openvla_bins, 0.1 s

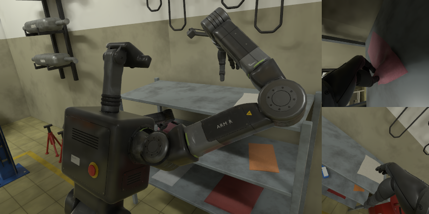R 253 -131 821, 19 86 46, 60 -48 64, 96, tips 15 -12 123, 21 106 124, 4 106 125, -13 107 122, -28 104 102. L -11 170 1510, -46 76 45, -22 39 -89, 0, tips 14 -42 124, 16 -58 126, 6 -44 69, -10 -40 61, -21 -40 55. Camera 1289, -9 -94 -34

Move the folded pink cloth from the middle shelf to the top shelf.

128 128 128 128 128 128 255 128 128 128 128 128 128 128 128 128 128 128 128 128 128 128 125 124 123 135 129 127 0 129 124 126 129 132 126 128 128 127 128 128 128 128 128 127
